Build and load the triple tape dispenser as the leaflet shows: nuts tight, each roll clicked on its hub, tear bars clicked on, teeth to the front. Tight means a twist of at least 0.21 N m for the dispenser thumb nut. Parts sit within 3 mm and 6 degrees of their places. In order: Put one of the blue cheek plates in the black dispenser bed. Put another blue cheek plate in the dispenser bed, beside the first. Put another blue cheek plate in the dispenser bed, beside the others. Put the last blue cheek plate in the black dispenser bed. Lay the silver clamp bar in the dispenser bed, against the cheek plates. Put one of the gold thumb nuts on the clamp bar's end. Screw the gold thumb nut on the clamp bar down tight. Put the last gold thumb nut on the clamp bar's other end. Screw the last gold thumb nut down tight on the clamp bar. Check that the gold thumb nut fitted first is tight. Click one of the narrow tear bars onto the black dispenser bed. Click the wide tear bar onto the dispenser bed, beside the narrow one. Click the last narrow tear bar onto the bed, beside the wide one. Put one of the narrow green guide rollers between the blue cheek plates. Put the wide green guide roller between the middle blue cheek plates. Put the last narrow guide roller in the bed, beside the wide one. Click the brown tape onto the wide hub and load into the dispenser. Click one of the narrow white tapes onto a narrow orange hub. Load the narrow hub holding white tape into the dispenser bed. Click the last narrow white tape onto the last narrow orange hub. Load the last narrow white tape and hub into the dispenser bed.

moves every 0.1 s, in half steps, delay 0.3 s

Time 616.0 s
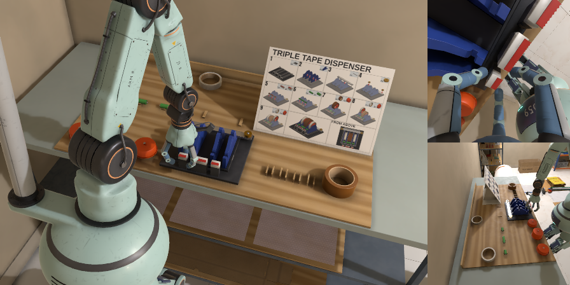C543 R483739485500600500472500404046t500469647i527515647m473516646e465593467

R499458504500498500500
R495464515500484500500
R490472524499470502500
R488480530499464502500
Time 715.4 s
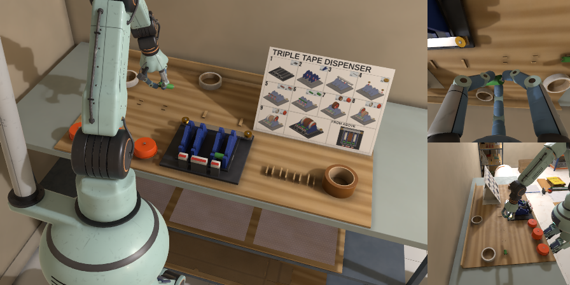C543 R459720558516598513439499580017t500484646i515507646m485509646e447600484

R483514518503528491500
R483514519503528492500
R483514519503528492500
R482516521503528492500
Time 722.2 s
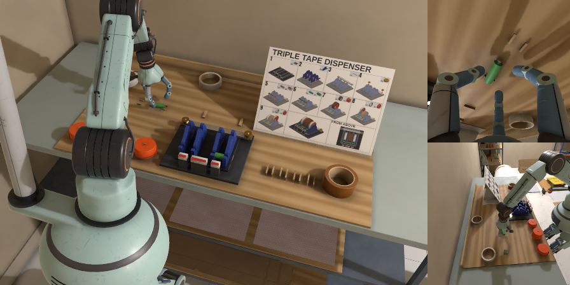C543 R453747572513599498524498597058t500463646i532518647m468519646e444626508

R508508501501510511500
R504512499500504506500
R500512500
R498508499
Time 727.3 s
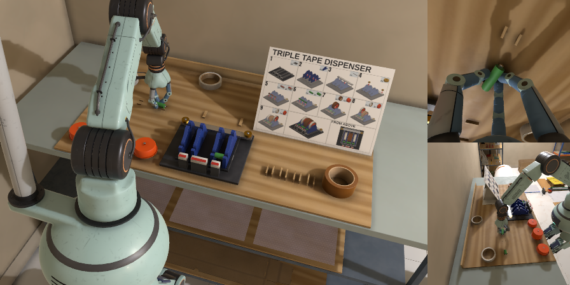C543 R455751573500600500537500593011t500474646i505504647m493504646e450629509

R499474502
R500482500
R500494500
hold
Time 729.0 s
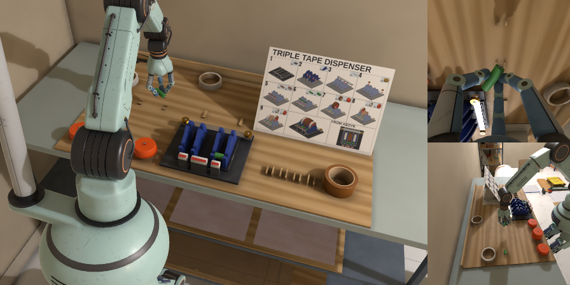C543 R460732566502600501575498566011t500474647i506504647m493504646e451615499

R515482469502534494500
R516484467501532496500
R518484466499532496500
R520482467499534496500
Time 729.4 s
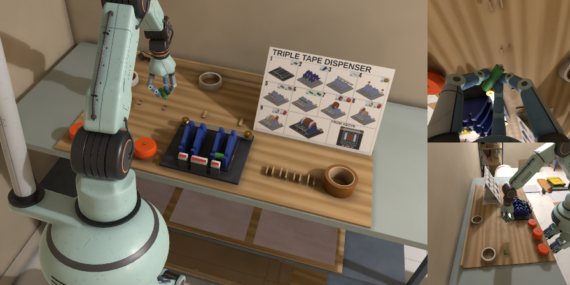C543 R464727558506600500589494545011t500474647i505504647m493504646e451608493

R519482469501534496500
R517482468501532496500
R517482468499532496500
R517480468499534496500
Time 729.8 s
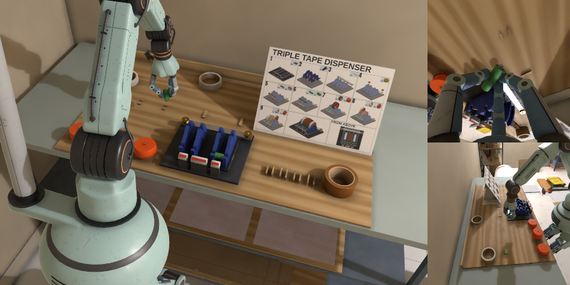C543 R468723551509600499598491520011t500474647i505504647m493504646e452604487

R517482468499534496500
R517484470499532496500
R517486470501532496500
R517486470501534496500
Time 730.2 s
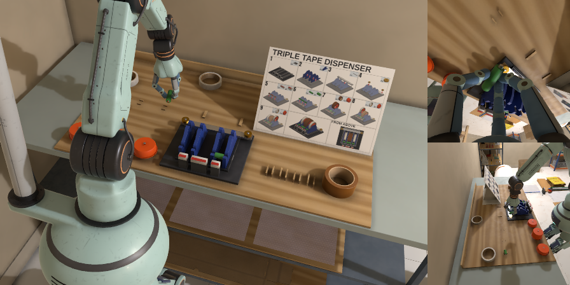C543 R472719544511599497599488495011t500474647i505504647m493504646e452599482

R517488470498534495500
R519490470494532494500
R519494470491530497500i491492494
R519496469486530497500
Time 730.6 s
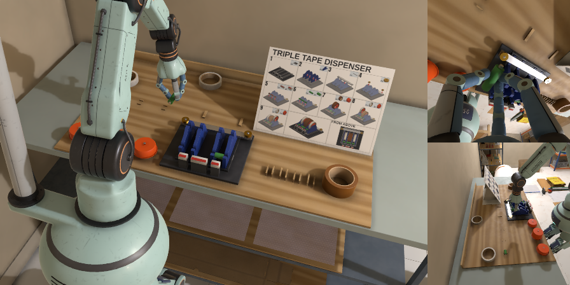C543 R476716537513599495594486470011t500474647i505504647m493504646e453596477

R519500469484530497500
R519500469484530497500
R519502470486530497500
R519502469487530495500
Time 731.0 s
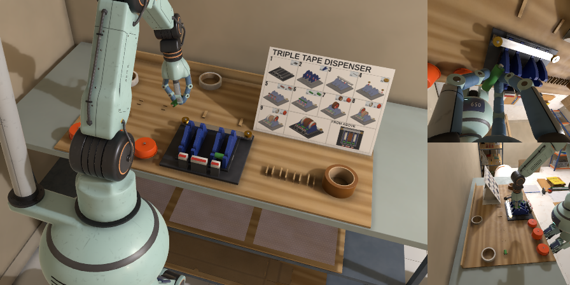C543 R480715529514598484584480450011t500474647i506504647m494504646e454596476

R517502470485530495500
R519502470484530497500
R519504470486530497500
R519504470486530497500
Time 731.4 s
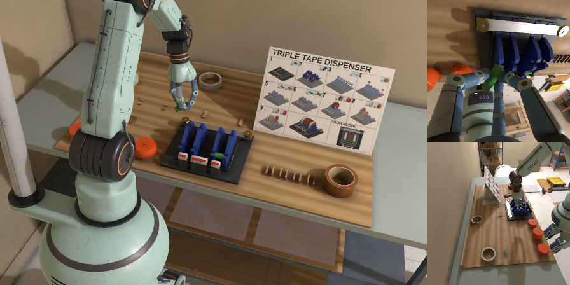C543 R484715522511595471570472435011t500474647i506504647m494503646e456598478

R519504470486530497500
R521502471486530497500
R519502470484530497500
R519502470484530497500
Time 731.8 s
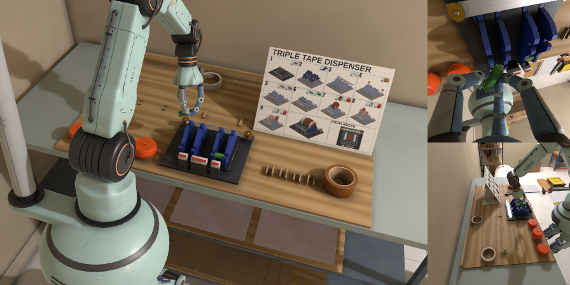C543 R488716515504591459553463424011t500474647i506504647m494503646e460600480

R519502470486530497500
R519502469486530497500
R522504465484530497500
R524506462484530497500
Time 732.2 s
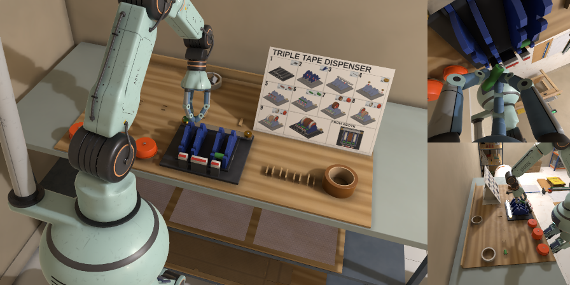C543 R492716508496586449534453418011t500474647i506504647m494503646e465603482

R523510464486530497500
R519514469487530495500
R514522477488528492500
R510528482489526490500
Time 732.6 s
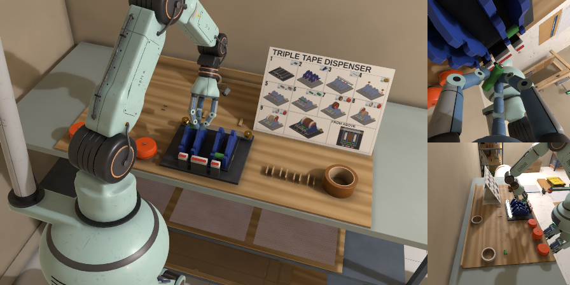C543 R497717500484580442513444419011t500474647i506504647m494503646e471606483

R509544486493520489500
R508558490495514490500
R504552493498508493500
R501534498
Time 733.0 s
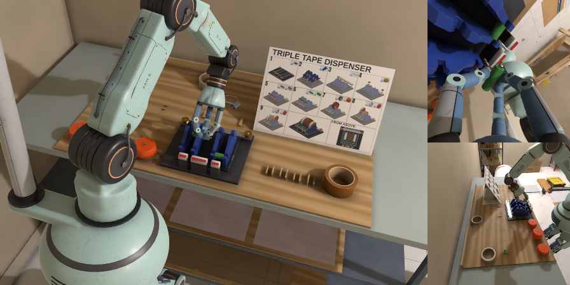C543 R499722494477576440493437423011t500474647i506504647m494503646e477610485

R498516499
hold
hold
hold
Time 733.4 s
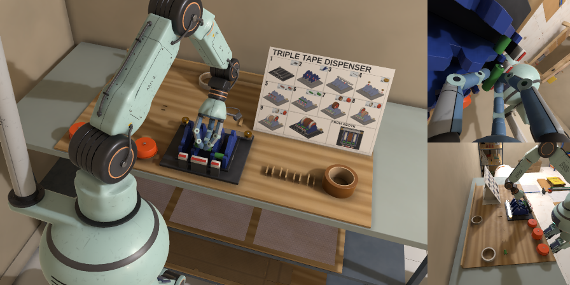C543 R500732493476576440487436424011t500474647i506504647m494503646e480616489

R500500500
R500504500
R500506500t500509497i492493495
R500506500
R500504500
R500504500
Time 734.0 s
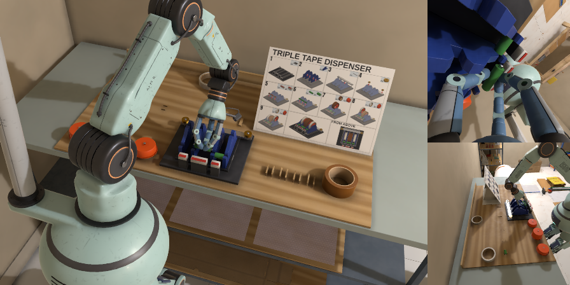C543 R500732493477576440487436424011t500474647i506504647m494503646e481617489

R500506500
hold
R500504500
R500504500
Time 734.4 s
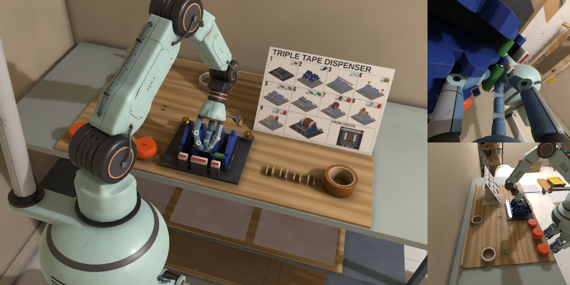C543 R500733493477576440487436424011t500474647i506504647m494504646e481617489

R500504500
R500504500
R500500500
hold
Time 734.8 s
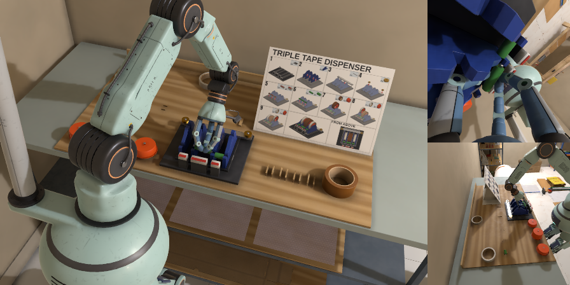C543 R500734493477576440487436424011t500474647i506504647m494504646e481618490

hold
hold
hold
hold
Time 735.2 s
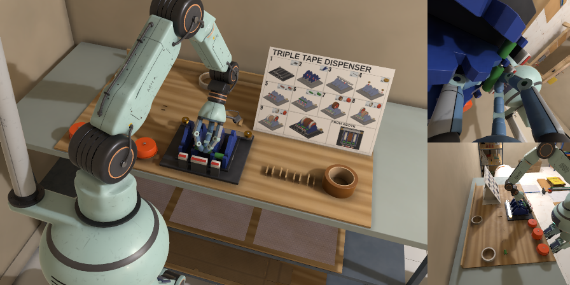C543 R500734493477576440487436424011t500474647i506504647m494504646e481618490

hold
hold
R501500498
hold
hold
R501500498
hold
hold
R500500500
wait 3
R500500500499500497500
R500502500
R500502500499500497500
R500502500499500497500
R500500500500500500500
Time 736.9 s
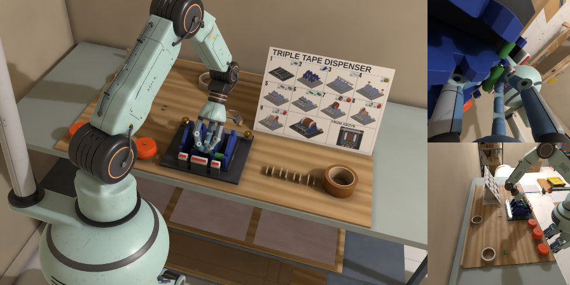C543 R500734493477576440486436424011t500474647i506504647m494504646e481618490

Ri488493493
hold
hold
Ri489493493
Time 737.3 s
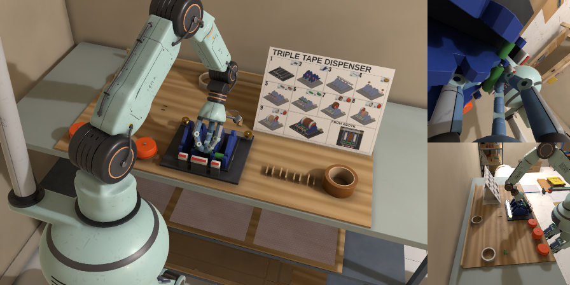C543 R500734493478576439486436425011t500474647i506504647m494504646e481618490

hold
R500500500501500498500
R500498500
hold
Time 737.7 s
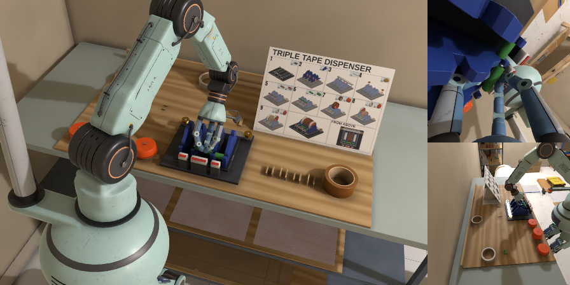C543 R500734493478576439486436425011t500474647i506504647m494504646e481618490

hold
hold
R501500498
hold
hold
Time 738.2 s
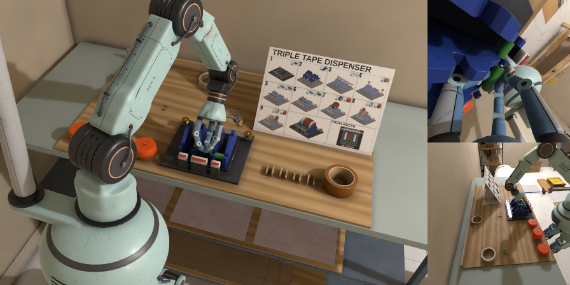C543 R500734493478577440485436424011t500474647i506504647m494504646e481617490

R502502501
hold
hold
hold
